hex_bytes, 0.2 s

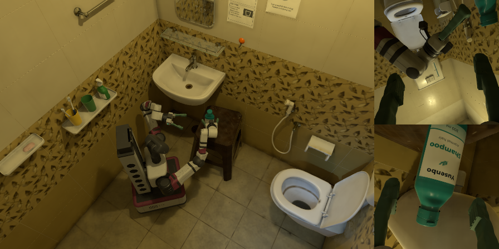R 80 1613 1212, -4 49 87, -100 0 -4, 100. L -121 1540 1158, 97 14 -21, 22 -6 97, 100. Camera 2260, -5 81 59, 100 6 0

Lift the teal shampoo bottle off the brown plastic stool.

8057F49A17E27E57ED000800800800800800800000
